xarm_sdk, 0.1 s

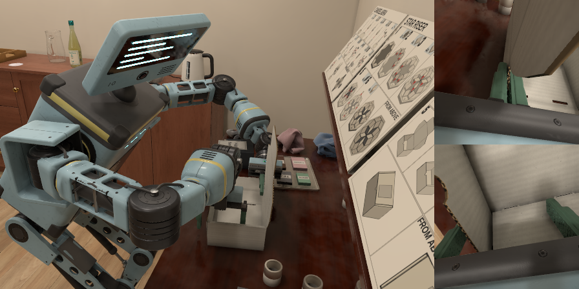R 469 -101 39, 1 -10 -99, 100 9 0, 110. L 573 82 58, 9 -93 -37, -99 -11 3, 2. Base. Camera 609 -874 669, -18 88 -43, 98 22 4
right.set_servo_cartesian([468.6, -101.4, 38.8, -179.9, 5.8, 95.2])
right.set_gripper_position(848)
left.set_servo_cartesian([573.0, 81.8, 58.5, 176.0, -68.3, -80.3])
left.set_gripper_position(19)
base.move(0.0, 0.0, 0.0)

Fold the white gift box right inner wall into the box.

right.set_servo_cartesian([467.0, -105.3, 39.2, -179.9, 5.8, 99.6])
left.set_servo_cartesian([573.2, 81.6, 58.5, 176.2, -68.6, -80.5])
left.set_gripper_position(0)
base.move(-0.1, 0.0, 0.0)
